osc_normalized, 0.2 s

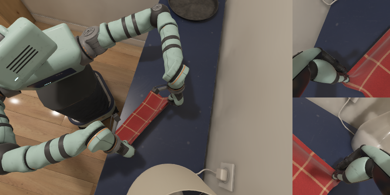R 603 158 869, -13 10 -99, 93 36 -9, 0, tips 14 34 105, 18 43 106, 4 38 104. L 518 406 868, -33 -10 -94, -90 -28 34, 0, tips 11 -35 105, 18 -42 105, 3 -41 105. Camera 645 183 1525, -27 20 -94, 50 87 4

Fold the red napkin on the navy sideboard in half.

[0.136, 0.049, -0.138, 0.022, 0.015, 0.000, 1.00, 0.000, 0.000, 0.000, 0.000, 0.000, 0.000, 0.000, 0.000, 0.000, 0.133, 0.047, -0.139, -0.012, 0.046, -0.013, 1.00, 0.000, 0.000, 0.000, 0.000, 0.000, 0.000, 0.000, 0.000, 0.000]
